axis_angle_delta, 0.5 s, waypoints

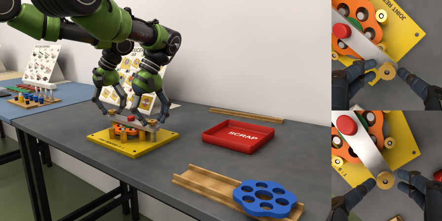R 577 -106 937, 8 -5 -100, 89 -44 9, 36, tips 0 -27 145, 12 26 147, -12 25 147. L 576 92 936, 4 -8 -100, -59 80 -9, 35, tips 0 27 145, 12 -25 146, -12 -26 147. Base. Camera 16 -674 1202, 71 65 -29, 67 -75 -4

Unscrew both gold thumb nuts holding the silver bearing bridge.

right position: -0.1 0.1 0.1; rotation: 0.02 0.00 -1.00 78.7; gripper: 3.7; thumb: 0.0 0.0 0.0; index: 0.0 0.0 0.0; middle: 0.0 -0.1 0.0
left position: 0.0 0.1 0.1; rotation: 0.01 -0.01 -1.00 78.8; thumb: 0.0 0.0 0.0; index: 0.0 0.0 0.0; middle: 0.0 0.0 0.0
base: 0.0 0.0 0.0
